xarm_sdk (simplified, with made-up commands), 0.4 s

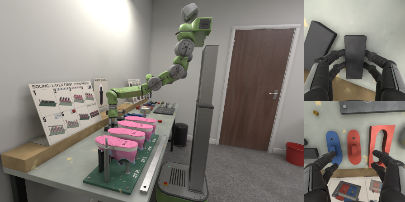R 505 -458 930, 0 0 -100, 2 100 0, 90, tips 19 -53 147, 18 53 147, -18 53 147, -18 -52 147. L 542 357 816, 0 1 -100, -47 88 0, 41, tips 18 29 146, 18 -27 147, -18 -27 146, -18 29 146. Base. Camera 38 1243 1219, 23 -95 -18, -97 -25 5
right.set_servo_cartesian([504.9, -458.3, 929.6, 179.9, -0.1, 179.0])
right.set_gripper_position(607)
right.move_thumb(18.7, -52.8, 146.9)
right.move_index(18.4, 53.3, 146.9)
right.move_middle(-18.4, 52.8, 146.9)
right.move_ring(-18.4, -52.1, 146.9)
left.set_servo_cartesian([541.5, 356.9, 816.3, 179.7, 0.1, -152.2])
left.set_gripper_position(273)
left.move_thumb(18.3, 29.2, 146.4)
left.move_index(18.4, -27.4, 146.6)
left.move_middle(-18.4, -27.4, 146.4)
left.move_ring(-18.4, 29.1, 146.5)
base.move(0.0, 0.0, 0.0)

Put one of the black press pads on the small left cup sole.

right.set_servo_cartesian([504.9, -458.4, 929.6, 179.9, -0.1, 179.0])
right.move_thumb(18.7, -53.0, 146.9)
right.move_index(18.4, 53.0, 146.9)
right.move_middle(-18.4, 52.6, 146.9)
right.move_ring(-18.4, -52.4, 146.8)
left.set_servo_cartesian([541.3, 357.5, 832.4, 179.7, 0.1, -152.3])
left.set_gripper_position(172)
left.move_thumb(18.3, 15.0, 142.6)
left.move_index(18.4, -7.1, 140.8)
left.move_middle(-18.4, -7.1, 140.5)
left.move_ring(-18.4, 7.9, 140.6)
base.move(0.0, -0.1, 0.0)
